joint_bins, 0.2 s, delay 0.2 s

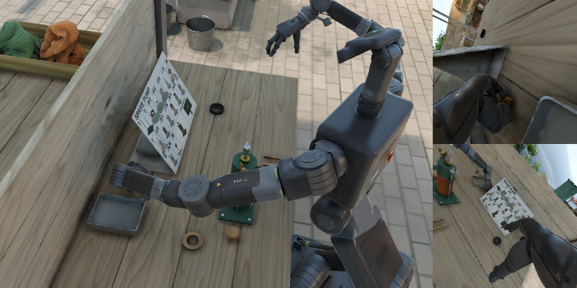R joints 87 71 -62 100 112 -76 -28, 450 -304 1105, 4 7 -100, 53 85 9, 96, tips 15 -12 123, 24 103 125, 7 106 125, -10 40 66, -21 39 60. L joints 63 38 -68 34 118 -60 -116, 611 358 762, 36 4 -93, -10 100 1, 4, tips 18 -33 106, 18 -59 108, 6 -43 66, -9 -41 58, -21 -41 53. Torso joints 295. Base. Camera -200 980 2000, 41 -57 -71, -77 -63 6

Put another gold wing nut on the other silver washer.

128 128 128 128 128 128 128 255 128 128 128 128 128 128 128 128 128 128 128 128 128 128 128 130 133 128 138 125 128 136 0 128 128 128 128 128 128 128 127 127 127 127 128 128 128 128 128 128 128 128
